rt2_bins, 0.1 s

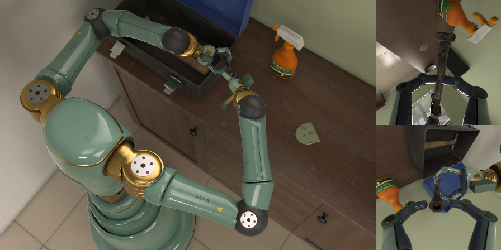R 402 -183 281, 52 67 -52, -30 72 63, 26, tips 0 -19 85, 0 18 85. L 434 -154 247, 38 -72 -58, 78 -9 62, 3, tips 0 9 84, 0 -5 84. Camera -65 -473 1337, 25 26 -93, 60 -80 -6

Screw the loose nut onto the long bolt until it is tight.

0 128 129 128 105 102 151 174 128 128 128 128 128 128 128 128 128 128 128 128 255 128 128 128 128 128 128
